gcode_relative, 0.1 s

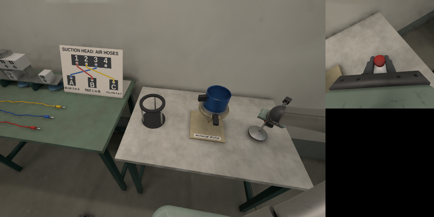R 602 -300 876, 57 -30 -76, -47 -88 0, 29. Base. Camera 11 162 1506, 68 11 -73, 16 -99 0

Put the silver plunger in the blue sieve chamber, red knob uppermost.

G91 G1 X0.5 Y3.2 Z18.2 A0.1 B0.1 C0.5 S0.0
